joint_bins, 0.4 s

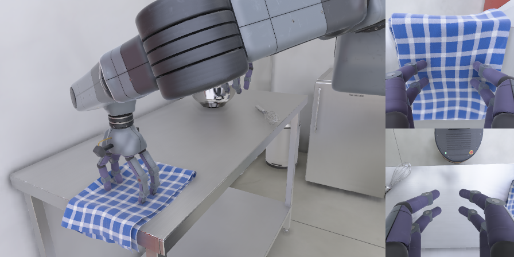R joints 85 57 -85 119 -93 92 152, 459 -120 201, 0 0 -100, 0 100 0, 42, tips 22 -31 176, 22 30 176, -22 30 176, -22 -30 176. L joints 69 70 -88 95 -99 72 26, 555 348 20, 0 0 -100, 100 0 0, 101, tips 22 60 176, 22 -60 176, -22 -60 176, -22 60 176. Torso joints 761. Camera 16 858 453, 51 -78 -35, -85 -53 -4

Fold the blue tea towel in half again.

128 128 128 128 128 128 128 71 128 128 128 128 128 128 128 128 128 128 128 128 128 115 129 133 122 133 147 168 128 128 128 128 128 128 128 128 128 128 128 128 128
